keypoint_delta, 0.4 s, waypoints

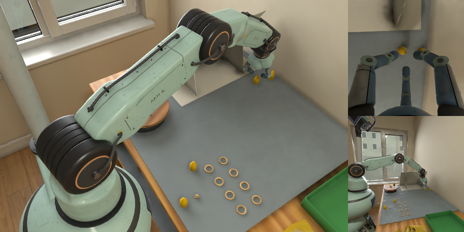R 336 752 884, 20 90 40, 98 -21 -1, 35, tips 0 -26 146, 22 13 147, -22 13 147. Base. Camera 844, -1 76 65, 100 1 0

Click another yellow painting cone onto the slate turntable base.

R503512504497500502506497501t500500500i500500499m500500500 B500500500
